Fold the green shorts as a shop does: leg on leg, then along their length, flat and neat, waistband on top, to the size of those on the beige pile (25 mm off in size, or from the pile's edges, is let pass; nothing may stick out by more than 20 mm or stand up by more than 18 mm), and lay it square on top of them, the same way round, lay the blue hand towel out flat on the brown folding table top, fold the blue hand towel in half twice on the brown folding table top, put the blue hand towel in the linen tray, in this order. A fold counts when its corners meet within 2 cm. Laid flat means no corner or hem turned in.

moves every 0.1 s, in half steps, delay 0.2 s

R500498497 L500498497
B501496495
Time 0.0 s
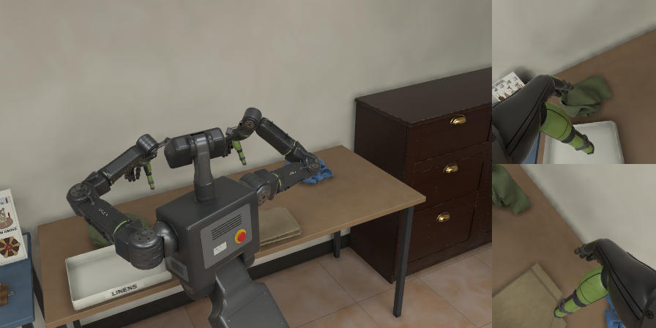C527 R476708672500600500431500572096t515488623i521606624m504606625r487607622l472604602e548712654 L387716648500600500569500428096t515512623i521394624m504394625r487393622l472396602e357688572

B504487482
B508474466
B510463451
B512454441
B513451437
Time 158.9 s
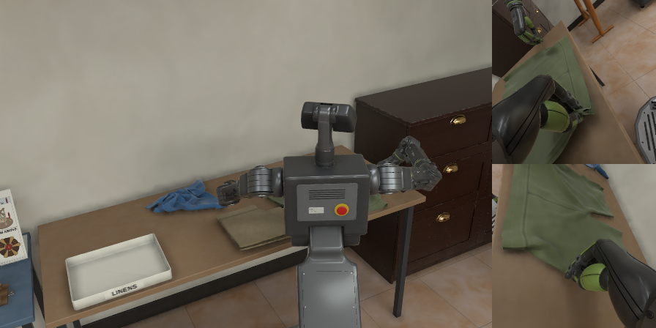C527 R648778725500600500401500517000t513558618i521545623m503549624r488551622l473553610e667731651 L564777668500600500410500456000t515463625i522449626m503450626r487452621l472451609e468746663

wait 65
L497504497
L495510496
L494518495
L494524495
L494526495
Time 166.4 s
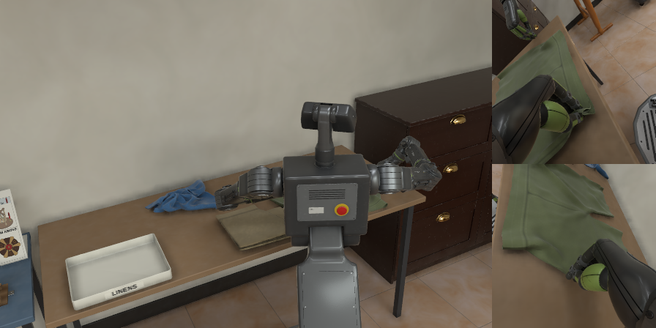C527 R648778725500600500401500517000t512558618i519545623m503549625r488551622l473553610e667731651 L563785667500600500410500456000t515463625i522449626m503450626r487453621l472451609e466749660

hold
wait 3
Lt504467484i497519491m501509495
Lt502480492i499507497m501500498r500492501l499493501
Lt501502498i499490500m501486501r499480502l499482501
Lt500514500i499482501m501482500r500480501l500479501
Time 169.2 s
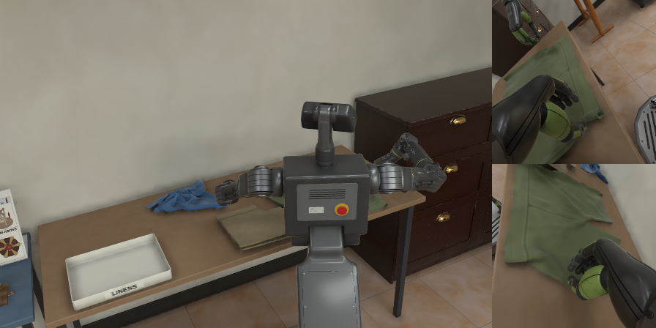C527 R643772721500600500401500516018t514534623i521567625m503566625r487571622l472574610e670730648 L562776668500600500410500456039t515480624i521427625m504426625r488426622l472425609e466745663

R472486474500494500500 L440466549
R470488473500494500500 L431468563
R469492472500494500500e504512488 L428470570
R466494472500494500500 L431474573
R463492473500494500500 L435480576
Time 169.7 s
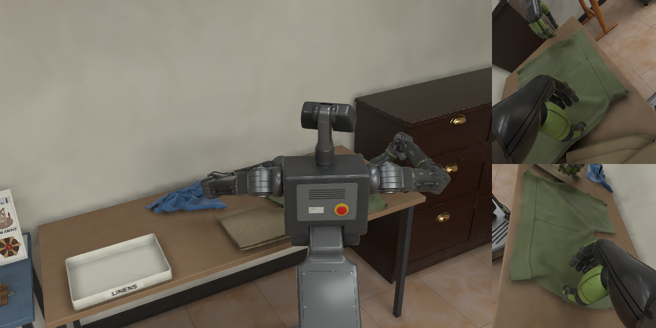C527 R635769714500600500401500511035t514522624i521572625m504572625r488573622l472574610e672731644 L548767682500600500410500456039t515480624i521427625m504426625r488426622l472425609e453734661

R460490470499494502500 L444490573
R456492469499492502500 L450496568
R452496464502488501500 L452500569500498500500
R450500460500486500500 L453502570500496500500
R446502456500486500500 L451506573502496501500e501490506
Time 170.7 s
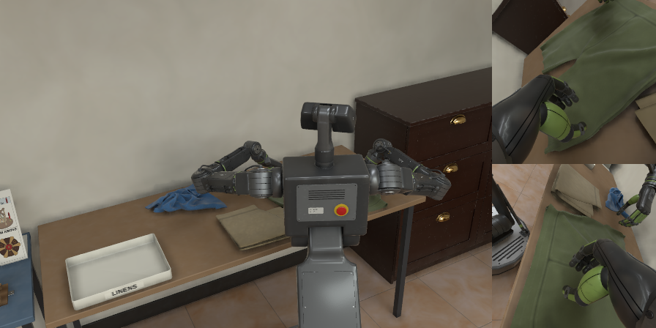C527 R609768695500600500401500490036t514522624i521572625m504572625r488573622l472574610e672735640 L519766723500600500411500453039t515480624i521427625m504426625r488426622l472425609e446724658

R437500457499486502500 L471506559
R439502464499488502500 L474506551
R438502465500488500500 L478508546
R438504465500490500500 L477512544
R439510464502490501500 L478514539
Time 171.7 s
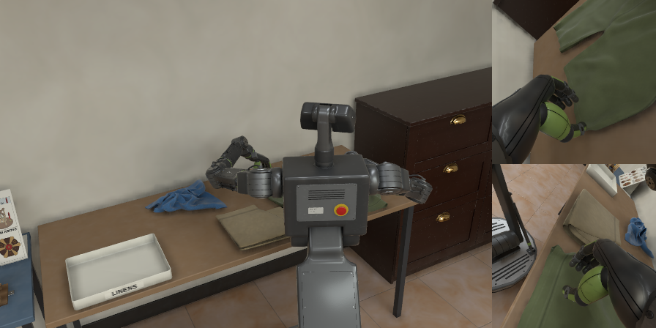C527 R576773675500600500405501469036t514522624i521572625m504572625r488573622l472574610e659745649 L505772750500600500413500452039t515480624i521427625m504426625r488426622l472425609e460726670

R463514475502494501500 L494514513
R472508480502494501500 L494510508
R486504489 L497506503
hold
R501498498
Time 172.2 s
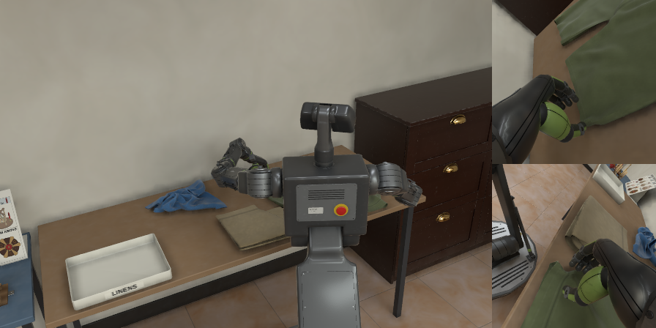C527 R564778668500600500407500462036t514522624i521572625m504572625r488573622l472574610e651750651 L502778756500600500413500451039t515480624i521427625m504426625r488426622l472425609e465727673

R501498498
hold
hold
L503496497
R504500498
L503496497
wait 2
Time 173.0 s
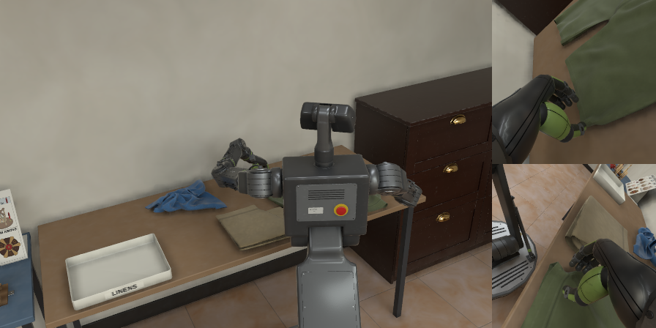C527 R564778668500600500407500462036t514522624i521572625m504572625r488573622l472574610e651750651 L503778756500600500413500451039t515480624i521427625m504426625r488426622l472425609e465727673

hold
R497502495 L498504496
R495506491 L495510493
R492512488 L493514489
R492518488 L493514487
R493520489 L493516489
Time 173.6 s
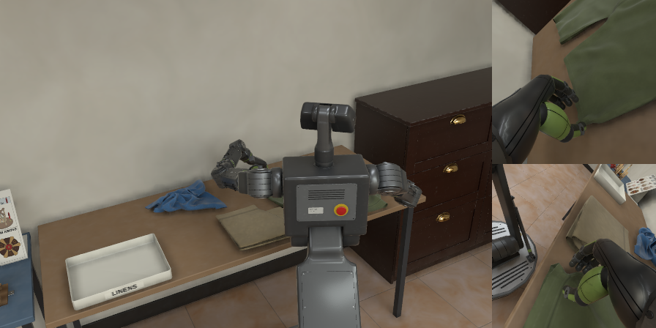C527 R563779667500600500407500462036t514522624i521572625m504572625r488573622l472574610e650751651 L502780755500600500413500451039t515480624i521427625m504426625r488426622l472425609e465727673

R495518491 L495516493
R498516493 L498514496
R500516497 L500512497
R501512498 L503510497e504498501
R501508498 L503508497
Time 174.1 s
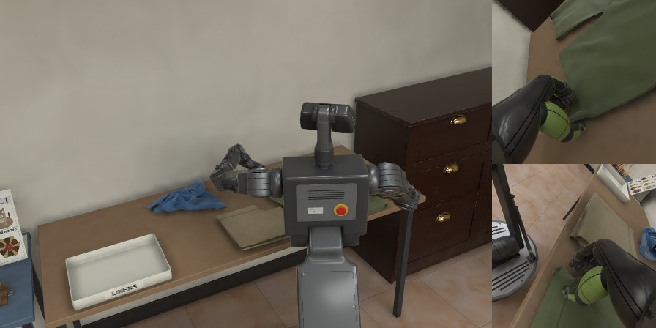C527 R561785665500600500407500462036t514522624i521572625m504572625r488573622l472574610e649753649 L500784753500600500413500451039t515480624i521427625m504426625r488426622l472425609e464730671

R501508498 L500506497
R501506498 L500506497
L501502498
Rt501500500
hold
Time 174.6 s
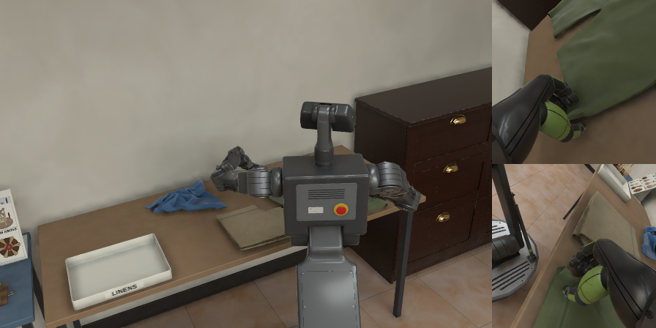C527 R561787665500600500407500462036t514522624i521572625m504572625r488573622l472574610e649754648 L500787753500600500413500451039t515480624i521427625m504426625r488426622l472425609e464730671

R501500498
Rt500504500i500496500m500496500r500495500l501496500 Lt500494500i500505500m500504500r500506500l500505500
hold
Rt500504500i500496500m500496500r500495500l500496499 Li500505500m500504500r500506500l500505500
Rt500504500i500496500m500496500r500495500l500495499 Lt500496500i500505500m500504500r500506500l500505500
Ri500496500m500496500r500495500l500495500 Lt500496500i500505500m500504500r500506500l500505500
Rt500504500i500496500m500496500r500495500l500495500 Li500505500m500504500r500506500l500505500
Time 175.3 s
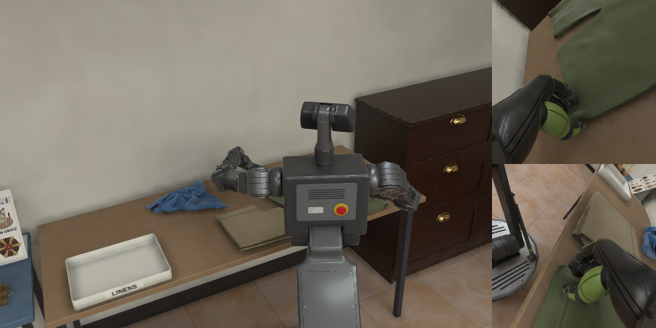C527 R561787665500600500407500462030t515524624i521569625m504569625r488568622l473571610e649754648 L500787753500600500413500451030t515475624i521431625m504430625r488431622l472429609e464730671

Rt500504500i500496500m500496500r500495500l500495500 Lt500496500i500506500m500504501r500506499l500505500
Rt500504500i500496500m500496500r500495500l500495500 Lt499496500i500506500m500504501r500506499l500505500
Rt500505500i500496500m500495500r500495500l500495500 Lt499496500i500507500m500505500r500506500l500505500
Rt501505500i500496500m500495500r500495500l500495500 Lt500495500i500507500m500506500r500505500l501506500
Rt501505500i500496500m500495500r500495500l500495500 Lt500495500i500507500m500506500r500505500l501506500
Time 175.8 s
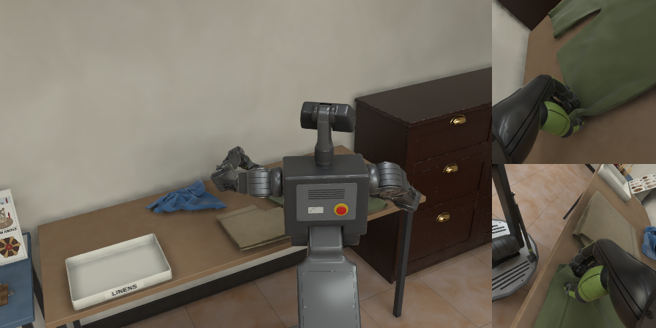C527 R561787665500600500407500462019t514528624i521562625m504562625r488560622l472563609e649754648 L500787753500600500413500451018t515470625i521438626m504436626r487441621l472437609e464730671

Rt501506500i500495500m500495500r500495500l500495500 Lt500494500i500508499m500506500r500505500l500506500
Rt500506500i500495500m500495500r500494500l500495500 Lt500494500i500509499m500506500r500505500l500505500
Rt500507500i500495500m500495500r500494500l501495500 Lt500493499i500508498m500506499r500505500l500505500
Rt500508499i500494500m500495500r500494500l501495500 Lt501492499m500506499l500505500
Rt501505499i500494500m500494500l500496500 Lt501495499i499504499m500506500
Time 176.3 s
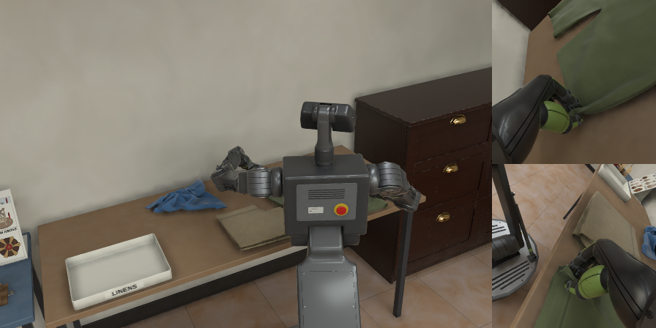C527 R561787665500600500407500462008t515532625i521556626m504555625r488552622l472555609e649754648 L500787753500600500413500451005t514465625i522447626m504445626r487449622l472446609e464730671

Rt501504499i500493499m500494500l500497500 Li499502499m500506500
Rt501513497i499494498m501497499r500499499 Lt502488497i499506498m501502499
Rt503526491i498489495m501495496 Lt504474491i498513495m501505496
Rt504537484i498483492m501492494 Lt505463484i498518492m501508495
Rt505538482i498480491m501490494 Lt506462482i498519491m501510495
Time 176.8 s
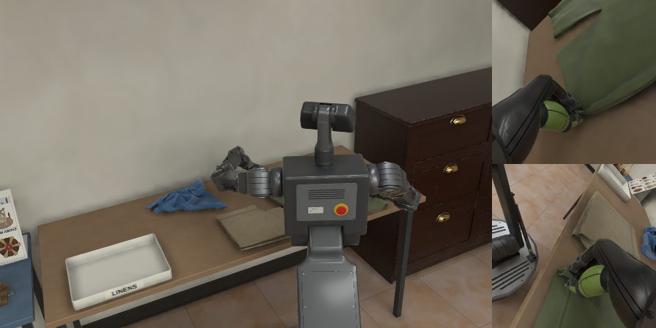C527 R561787665500600500407500462002t515533626i522551626m504549627r487547622l472549609e649754648 L500787753500600500413500451000t513465626i521450626m504450626r487453622l472451609e464730671

Li498520491
hold
Lt506463482
hold
L501498498
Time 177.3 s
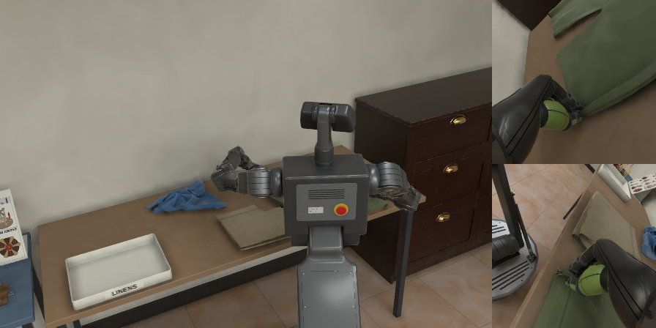C527 R561787665500600500407500462000t515536625i522552626m505551626r487547622l472549609e649754648 L500787753500600500413500451000t514462625i522450626m505449626r487453622l472451609e464730671

R504496498t504537482m500489494 L504492498
R507488498 L508484499
R509480502 L515472504
R510474503 L519464508
R515470504 L525458507
R519466505 L528452507501498498500
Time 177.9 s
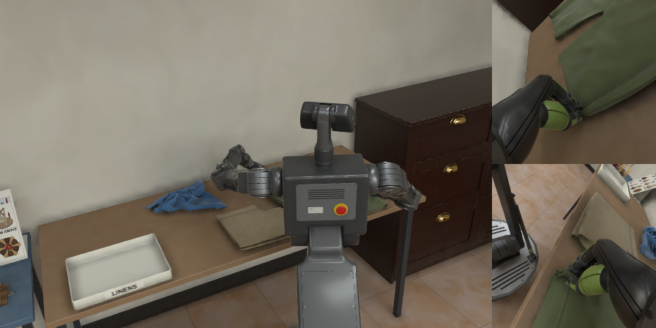C527 R562785665500600500407500462000t515537625i522552626m504551626r487547622l472549609e650753649 L502784754500600500413500451000t514462625i522450626m505449626r487453622l472451609e465729671

R521464506 L529448508503496497500
R521464506 L532444511504494495500
R524460509 L539442516503492493500
R528458510 L545440521505490491500
R531458512 L548438521506488492500
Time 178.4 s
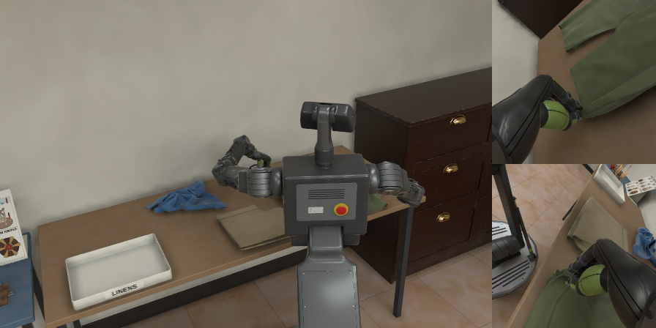C527 R567776667500600500407500462000t515537625i522552626m503551626r487547622l472549609e653749650 L509772757502600501414502449000t514462625i522450626m505449626r487453622l472451609e466725674

R534460512 L550434520506488492500e514474514
R537462515 L553438517506488492500
R540464514 L554442516506490492500
R541468516 L555448519508490491500
R541474516498502499500 L552454522508488491500
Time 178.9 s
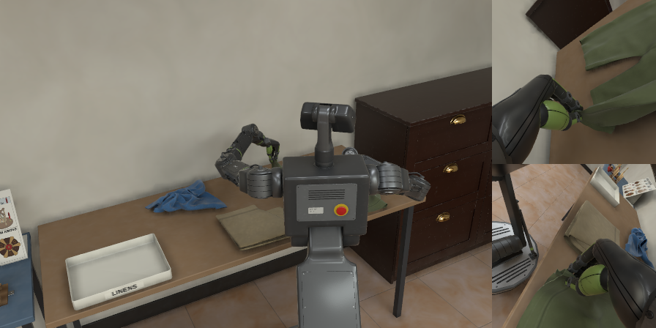C527 R575766671500600500407500462000t515537625i522552626m503551626r487547622l472549609e659743651 L522755763509599507420511441000t514462625i522450626m505449626r487453622l472451609e470719678

R540476517498504499500 L552462524506488492500
R539478516500506500500 L555466524508490493500
R540480517500506500500 L558466524508490493500
R541482516500506500500 L560466521508490493500
R543482517501508498500 L560468521509490492500
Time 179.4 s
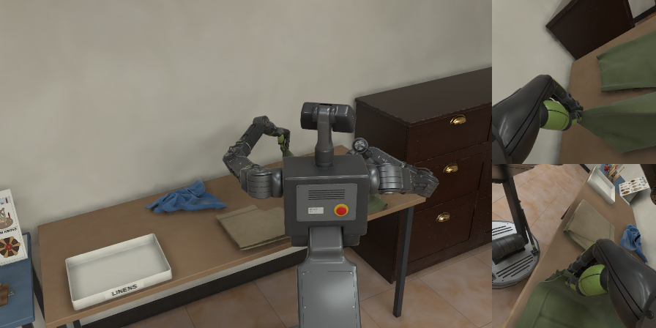C527 R587758676500600500406500465000t515537625i522552626m503551626r487547622l472549609e665737649 L538744770515598514428521434000t513462625i522450626m505449626r487453622l472451609e479715682

R545482518501508498500 L558470521509490492500
R545484521500506500500 L559470522508490493500
R545486521500506500500 L564472523508490493500e561476511
R543488520501506498500 L562478522508490493500
R540490517501506498500 L556482520508492493500
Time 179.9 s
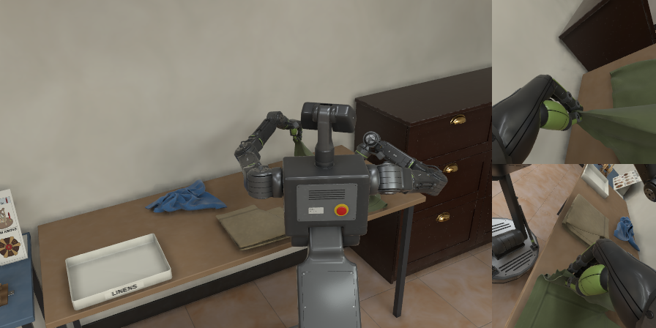C527 R599754682500600500404500471000t515537625i522552626m503551626r487547622l472549609e671733645 L554736777520595523436530429000t513462625i522450626m505449626r487453622l472451609e492711685

R531494512 L543488514507494495500
R522494508500504500500 L531488510505494497500t506463482
R510494503 L513492503
R501496498t505537482
hold
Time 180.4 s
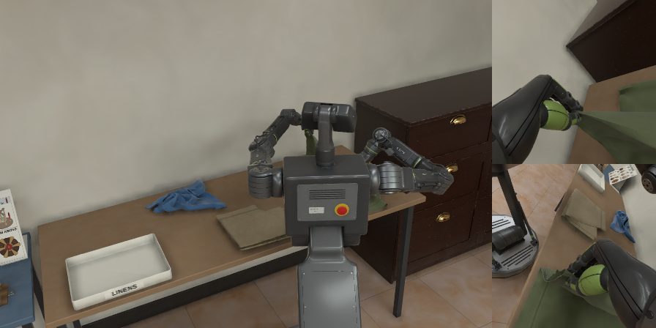C527 R609752686500600500403500475000t515537625i522552626m503551626r487547622l472549609e674730642 L569732783523593529443537427000t513462625i522450626m505449626r487453622l472451609e506707686

R497498497
Rm501488494
hold
Ri497479490
R497498497t505537482
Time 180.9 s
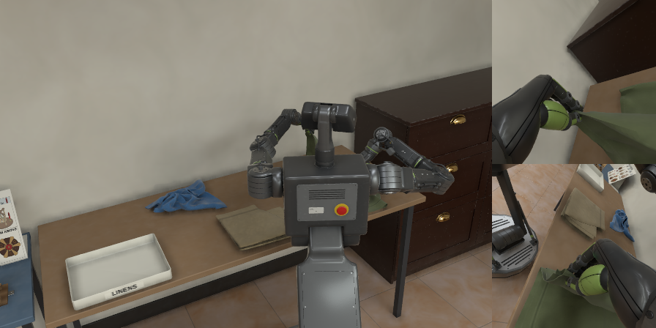C527 R609752686500600500403500476000t515537625i522552626m502551626r487547622l472549609e675730641 L569732783523593530443538427000t513462625i522449626m505449626r487453622l472451609e506707686

L497496495
hold
hold
R497496497
hold
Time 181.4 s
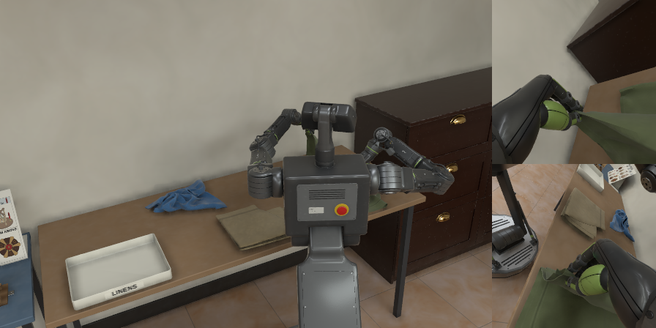C527 R609752686500600500403500476000t515537625i522552626m501551626r487547622l472549609e675730641 L569732782523593530443538427000t513462625i522449626m505449626r487453622l472451609e506707686

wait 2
R497498497 L495498496
R494498498 L494498495 B501499499
R493498497 L489496494
R493498497500498500500 L488496493 B502498498
R489498494 L484498492500498500500 B503497497
R487498494 L481498492 B504497497
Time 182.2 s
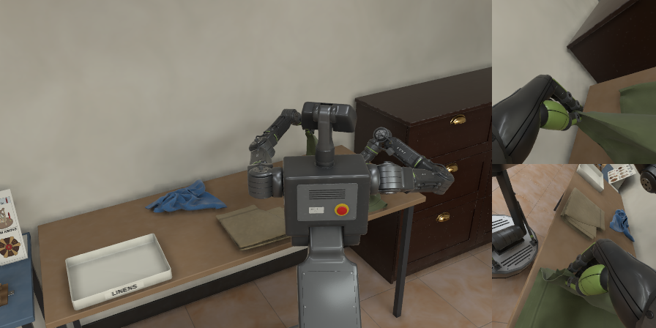C527 R609752686500600500403500476000t515537625i522552626m501551626r487547622l472549609e675730642 L569732782523593530443538427000t513462625i522449626m505449626r487453622l472451609e505708687

R485498493500498500500 L479498491500498500500 B504496496
R482496493 L475496490 B504495495
R481496492500498500500 L472498487500498500500 B505495495
R479498491500498500500 L470498486 B506495495
R475498490500498500500 L467498486500498500500 B507494494
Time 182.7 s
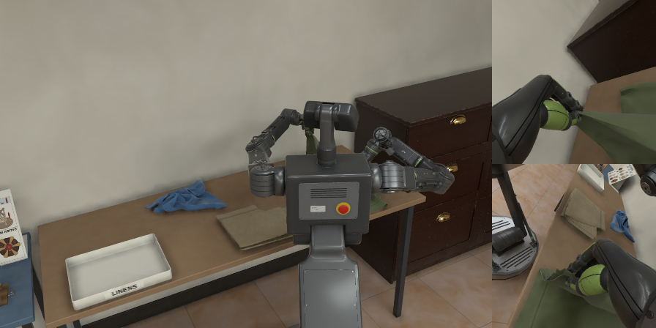C527 R609752686500600500403500476000t515537625i522552626m501551626r487547622l472549609e676730643 L569732783523593530443538427000t513462625i522449626m505449626r487453622l472451609e502709689

R474498491500498500500 L464496487500496500500 B507493493
R475498490500496500500 L463496485e459500493 B507492492
R472498487e483512515 L460498483498496499500 B508491492
R470498486500496500500 L460496480 B509491491
R469500488 L455500482500496500500 B509491491
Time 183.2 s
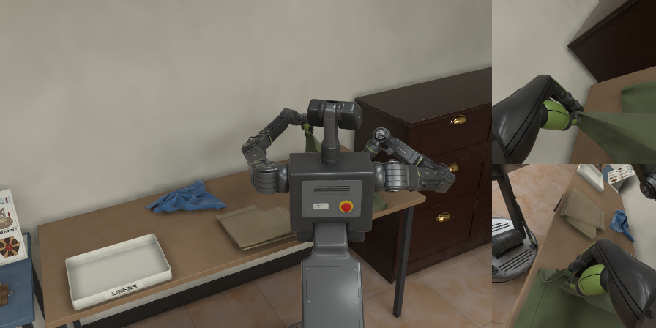C527 R608752687500600500403499475000t515537625i522552626m501551626r487547622l472549609e679731646 L568732783523593530443538427000t513462625i522449626m505449626r487453622l472451609e497711693

R466496488501496498500 L453496482500496500500 B509491491
R464498487 L451498481500496500500 B510491490
R463498485500496500500 L450496480500496500500 B510490489
R464498487500496500500 L450498480500496500500e453498485 B511489489
R464496487500496500500 L451498478500496500500 B511489490
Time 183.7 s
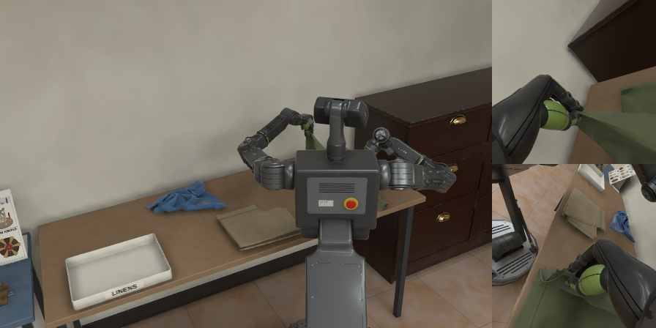C527 R608752686500600500403500476000t515537625i522552626m501551626r487547622l472549609e682734651 L568732783523593530444538427000t513462625i522449626m505449626r487453622l472451609e492713696

R463496485502496501500 L448496478500496500500 B511489489
R460498483502494501500 L445498479499496502500 B511488489
R460498483 L444496477500496500500 B512488488
R460498486500496500500 L445498476498496499500 B512488488
R460498486500494500500 L445498476498496499500 B512488488
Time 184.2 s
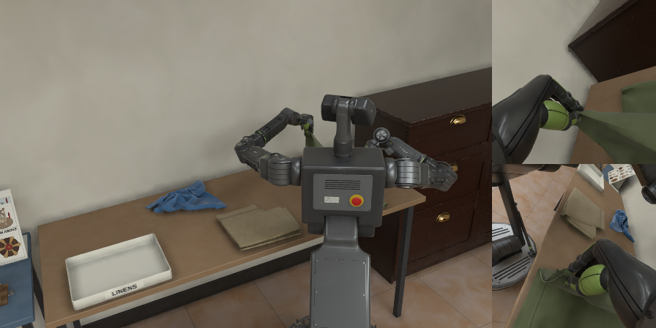C527 R608752687500600500403500475000t515537625i522552626m501551626r487547622l472549609e685736657 L568732783523593530443538427000t513462625i522450626m505449626r487453622l472451609e489714700

R457498483500494500500 L442498476500494500500 B512488488
R460498483500496500500 L444496477 B512488488
R460498483500496500500 L444496477500496500500 B512488488
R460498483502496501500 L444496477500494500500 B512488488
R460498483500496503500 L445498476499494502500 B512488488
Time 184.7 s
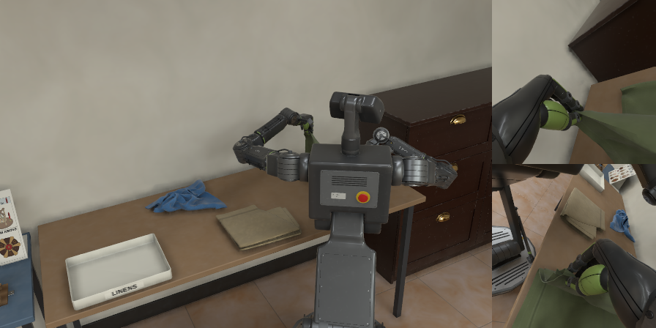C527 R608752687500600500403500475000t515537625i522552626m501551626r487547622l472549609e688737664 L568732783523593530444538427000t513462625i522450626m505449626r487453622l472451609e488714701

R461498484499494502500 L445498476499496502500 B512488488
R461498484500494500500 L445496476500496500500 B512488488
R461498484500496500500 L446498477500496500500e459486464 B512488488
R464498484500496500500 L448498478500496500500 B511488489
R464498484500496500500 L448496478500496500500 B511488489
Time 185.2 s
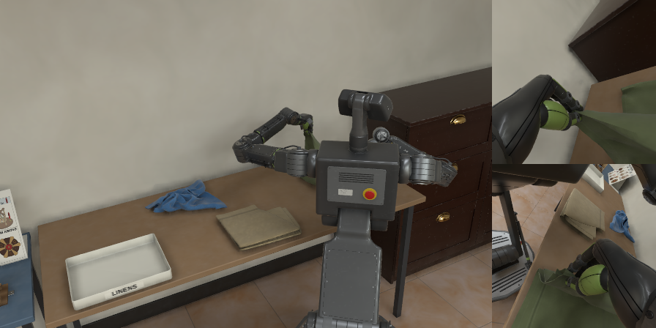C527 R608752687500600500403500475000t515537625i522552626m501551626r487547622l472549609e691738670 L567732783523593530444538426000t513462625i522450626m505449626r487453622l472451609e487714701

R464498484502496501500 L449496477500496500500 B511489489
R466498485502496501500 L451496478500496500500 B511490489
R464498487500496500500 L452498479500496500500 B511490489
R464498487500496500500 L454498481499496502500 B510490490
R470498486500496500500 L457498480499496502500 B509490491
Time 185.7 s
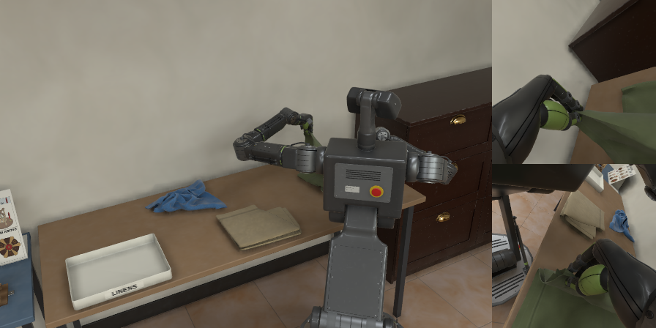C527 R608752687500600500403500475000t515537625i522552626m501551626r487547622l472549609e693739675 L567732783523592530444538427000t513462625i522450626m505449626r487453622l472451609e488710700

R473498486502496501500 L460496480500496500500 B509490491
R473496486502496501500 L461496481500496500500 B509491491
R472498487500496500500 L463496483500496500500 B509492491
R473498489 L463498485 B508492492
R475498490500498500500 L466498485500498500500 B507492493
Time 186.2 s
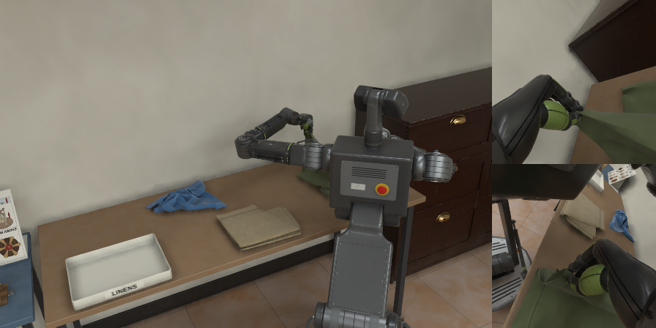C527 R608752687500600500403500475000t515537625i522552626m501551626r487547622l472549609e694739680 L567732783523593530444538426000t513462625i522450626m505449626r487453622l472451609e490707698

R480498489 L470496483500496500500 B507493493
R482498490502496501500 L473494486 B506494494
R482498490 L475496490500498500500 B506495494
R484498492500498500500 L478498490 B505495495
R485498493 L480498489500498500500 B505495495
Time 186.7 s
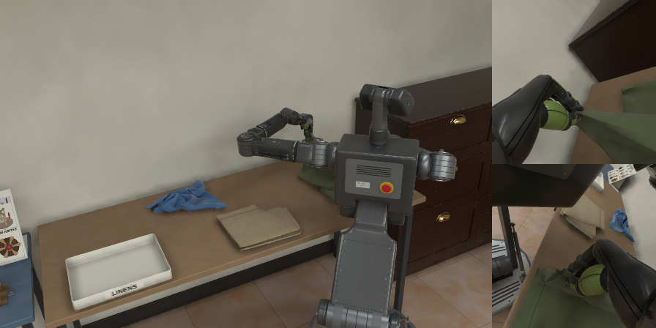C527 R608752688500600500403500475000t515537625i522552626m501551626r487547622l472549609e695739682 L567732783523593530444538426000t513462625i522450626m505449626r487453622l472451609e492704695

R488498493 L485498490 B504496496
R491498492500498500500 L486496491 B503497497
R494498495 L488498493 B502498498
R495498496 L492498494500498500500 B502498498
R497498495 L497496495
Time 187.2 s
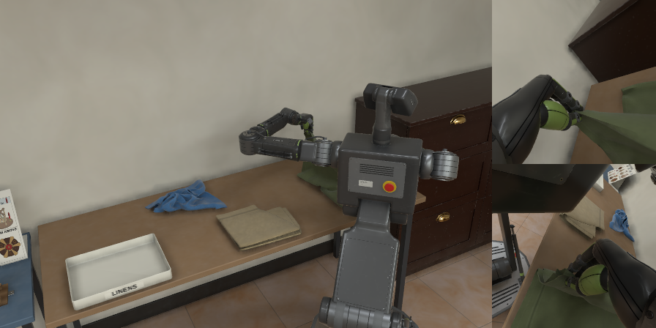C527 R608752688500600500403500475000t515537625i522552626m501551626r487547622l472549609e696739684 L568732784523593530443538427000t513462625i522450626m505449626r487453622l472451609e494701694

L500496497
hold
hold
hold
hold
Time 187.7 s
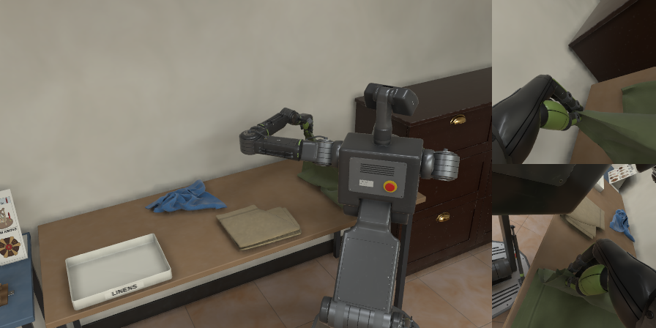C527 R608752688500600500403500475000t515537625i522552626m501551626r487547622l472549609e696739684 L567732784523593530444538426000t513462625i522450626m505449626r487453622l472451609e494701694

hold
hold
hold
R510502500 L514504501499502502500
R519508502500498500500 L531512507499504502500
R529512506500496500500 L545520511497506503500
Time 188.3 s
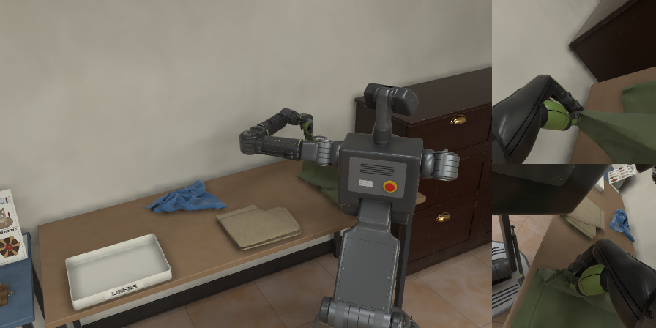C527 R608752688500600500403500475000t515537625i522552626m501551626r487547622l472549609e696739684 L567732784523593530444538426000t513462625i522450626m505449626r487453622l472451609e494701694

R532516508 L554524516496508505500
R538518507500496500500 L559528519496508505500
R539518506500496500500 L560530518495508506500
R537520505500496500500 L560534518495508506500
R536522506500496500500 L559536519496510505500
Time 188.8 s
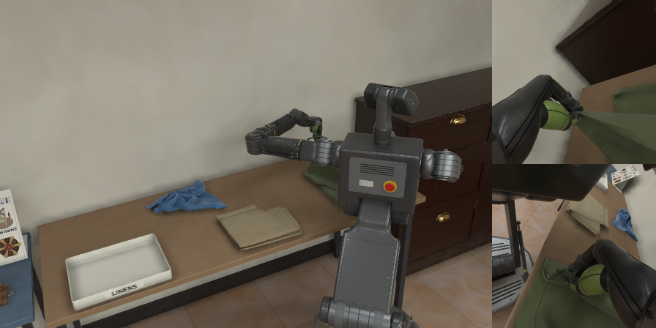C527 R616757690500600499404500472000t515537625i522552626m501551626r487547622l472549609e702741680 L581739788521594525438533429000t513462625i522450626m505449626r487453622l472451609e501707705

R535522508501496498500 L555536519495510503500
R532520508501494498500 L553534517496508505500
R528520510 L550532515496508505500
R525520510500496500500 L548532513495508506500
R523520506 L547534515495508506500
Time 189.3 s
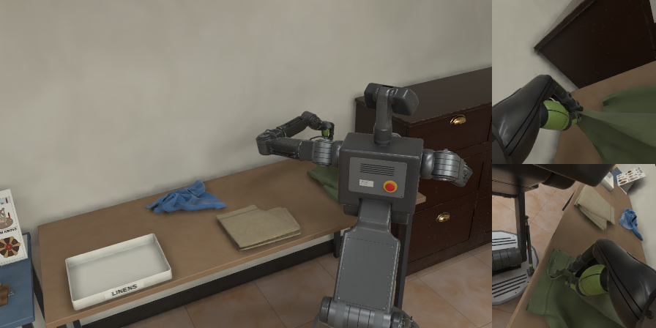C527 R626763693500600500405500468000t515537625i522552626m501550626r487547622l472549609e709743674 L596750794519597518430526433000t513462625i522450626m505449626r487453622l472451609e513715718

R525522505500498500500 L547536518496506505500
R523522506500498500500 L546536517499506504500
R519522508500498500500 L546536514498506506500
R518520507500498500500 L541536513496506505500e547510525
R517520504503496500500 L540536514496506505500
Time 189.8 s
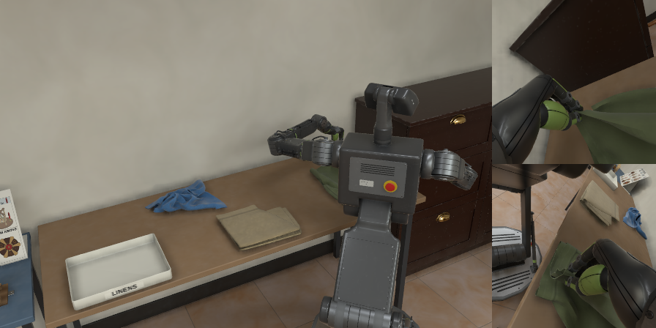C527 R632770696500600499406500466000t515537625i522552626m501550626r487547622l472549609e713744670 L609761799515598513424520438000t513462625i522450626m505449626r487453622l472451609e526720726

R517520504 L536536513498506506500
R517522504500498500500 L536536509498506506500
R516520503 L531536507496506505500
R513516500500498500500 L526532506497506503500
R508510499 L517524504499504502500
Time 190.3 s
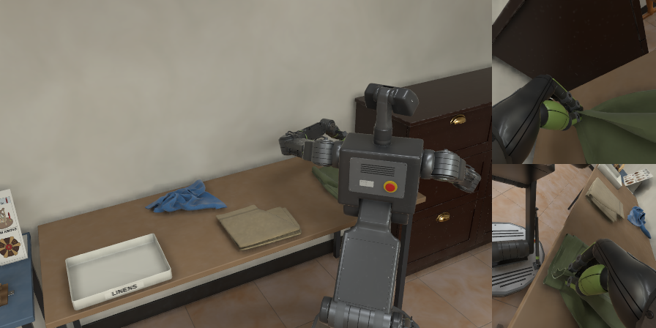C527 R636776697500600500407500463000t515537625i522553626m501550626r487547622l472549609e715746667 L619771802511599508420513441000t513462625i522450626m505449626r487453622l472451609e539724732

R506508499 L513516503500502503500
R504504498 L507506501500502503500
hold
hold
hold
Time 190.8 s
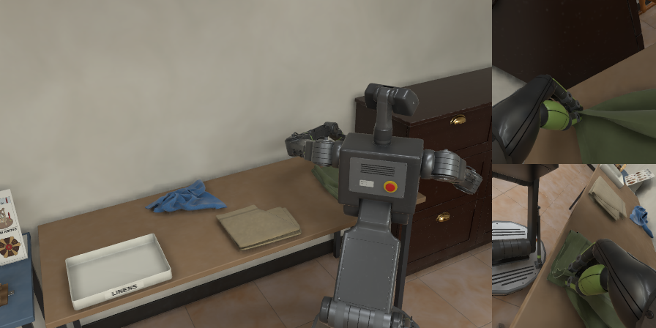C527 R638779698500600500407500463000t515537625i522553626m501550626r487547622l472549609e716747665 L622777804508599506418510444000t513462625i522450626m505449626r487453622l472451609e546727734

hold
L501496498
R504498498 L503496500
hold
L504496498
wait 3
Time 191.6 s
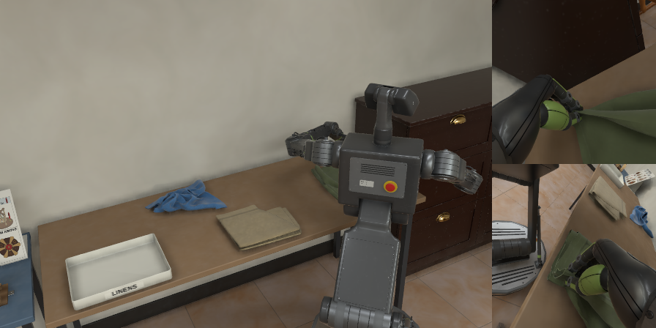C527 R638779698500600500407500463000t515537625i522553626m501550626r487547622l472549609e716747665 L623777804509599506418511444000t513462625i522450626m505449626r487453622l472451609e546726734

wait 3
R497494495498498506500 L495490496499500502500
R493488492496498512500 L489484494497502503500
R489484491493500518500 L482474490495502506500
R486480489491500524500t504537482 L478468490495502509500
R482478488489500527500 L474462491494502511500
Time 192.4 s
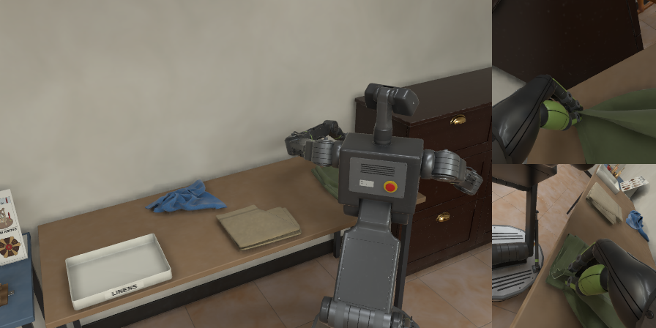C527 R637777697494600497408494462000t515537625i522553626m501550626r487547622l472549609e716748664 L621775803507600505417508445000t513462625i522450626m505449626r487453622l472451609e546726734

R479478488489500527500 L472460490494504511500
R479476488487500528500 L472460490494504511500
R479478488489500530500 L473462489493504512500
R479480488489502530500 L473460486493504512500
R479478488487500528500 L469460485492504509500
